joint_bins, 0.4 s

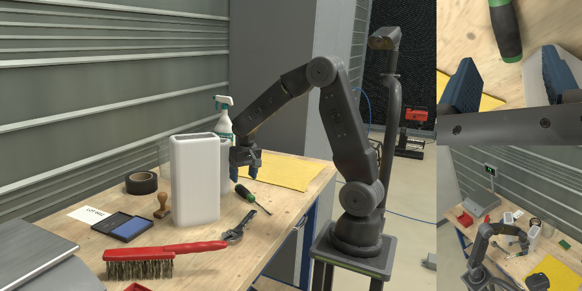R joints 9 18 113 -4 43 26, 391 -118 77, 10 -6 -99, 53 85 0, 64. Camera -98 863 520, 49 -82 -29, -86 -52 1

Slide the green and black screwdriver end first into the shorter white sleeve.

128 142 133 127 109 130 174
